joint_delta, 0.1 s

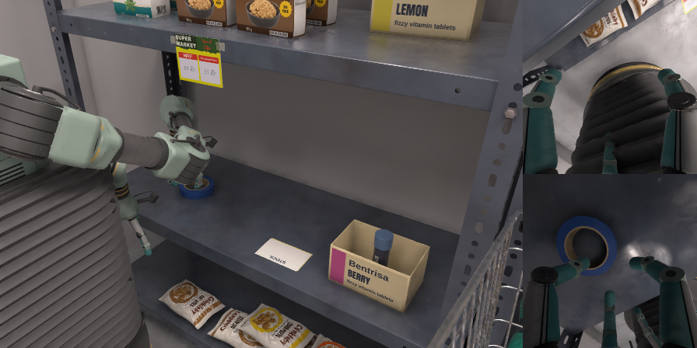R joints 56 7 -63 70 84 -112 -111, 562 -22 516, 8 3 -100, -94 -34 -9, 66, tips 0 -41 147, 36 20 147, -36 20 147. L joints 50 12 -95 107 84 -109 -138, 313 -15 442, 0 0 -100, 0 -100 0, 142, tips 0 82 147, 71 -41 147, -71 -41 147. Torso joints 110. Camera -273 -903 1207, 71 51 -49, 58 -82 -2

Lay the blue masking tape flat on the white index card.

R491491500469473531468501t500500500i500500500m500500500
